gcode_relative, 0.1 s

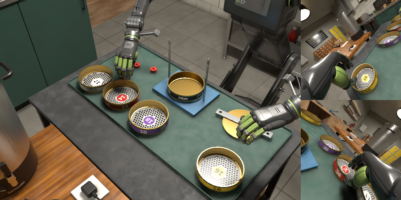R 648 -186 77, 34 22 -92, 76 51 40, 33, tips 15 23 124, 21 71 126, 4 71 126, -12 71 122, -28 74 109. L 646 370 165, 34 -21 -91, -79 47 -41, 34, tips 15 -22 124, 21 -71 125, 5 -71 125, -13 -71 121, -27 -74 109. Camera 1241 614 899, -47 -54 -70, -73 68 -3

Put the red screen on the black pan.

T1 G91 G1 X0.0 Y0.0 Z0.0 A0.0 B0.0 C0.0 S33.3
T2 G91 G1 X0.2 Y-0.4 Z-20.2 A0.0 B0.0 C0.0 S34.1
